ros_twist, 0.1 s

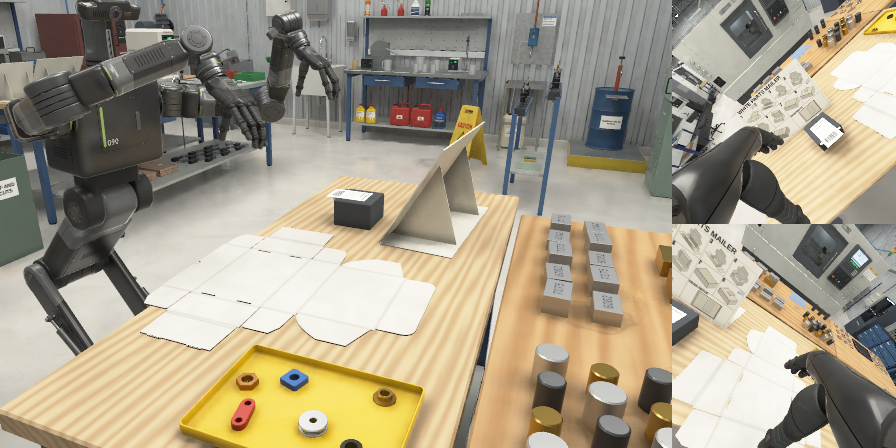R 567 -61 288, 0 0 -100, 100 0 0, 96, tips 15 -12 123, 21 106 124, 4 106 125, -13 107 122, -28 104 102. L 479 377 334, 0 0 -100, -100 0 0, 96, tips 15 12 123, 21 -106 124, 4 -106 125, -13 -107 122, -28 -104 102. Base. Camera 1350 -967 538, -47 80 -36, 86 51 1

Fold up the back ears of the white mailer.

right_twist: {linear: {x: 0.000, y: 0.000, z: 0.000}, angular: {x: 0.00, y: 0.00, z: 0.00}}
right_gripper: {position: 0.096}
right_thumb: {thumb_x: 0.000, thumb_y: 0.000, thumb_z: 0.000}
right_index: {index_x: 0.000, index_y: 0.000, index_z: 0.000}
right_middle: {middle_x: 0.000, middle_y: 0.000, middle_z: 0.000}
right_ring: {ring_x: 0.000, ring_y: 0.000, ring_z: 0.000}
right_little: {little_x: 0.000, little_y: 0.000, little_z: 0.000}
left_twist: {linear: {x: 0.000, y: 0.000, z: 0.000}, angular: {x: 0.00, y: 0.00, z: 0.00}}
left_gripper: {position: 0.096}
left_thumb: {thumb_x: 0.000, thumb_y: 0.000, thumb_z: 0.000}
left_index: {index_x: 0.000, index_y: 0.000, index_z: 0.000}
left_middle: {middle_x: 0.000, middle_y: 0.000, middle_z: 0.000}
left_ring: {ring_x: 0.000, ring_y: 0.000, ring_z: 0.000}
left_little: {little_x: 0.000, little_y: 0.000, little_z: 0.000}
cmd_vel: {linear: {x: 0.127, y: -0.284}, angular: {z: 0.18}}
